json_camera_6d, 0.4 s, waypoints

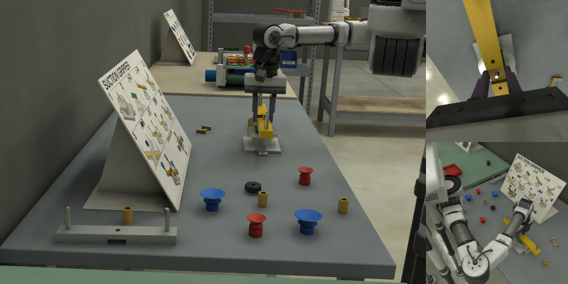R 139 -68 1391, -3 95 31, -100 -4 2, 32. Base. Camera 452, 3 -95 -31
{"arm": {"position": [0.139, -0.068, 1.391], "rotation": [-0.028, 0.312, -0.950, -0.999, -0.037, 0.017], "gripper": 0.032}, "base": [0.000, 0.000, 0.000]}

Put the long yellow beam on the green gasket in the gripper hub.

{"arm": {"position": [0.140, -0.056, 1.393], "rotation": [-0.012, 0.313, -0.950, -0.999, -0.033, 0.002], "gripper": 0.000}, "base": [0.000, 0.000, 0.000]}
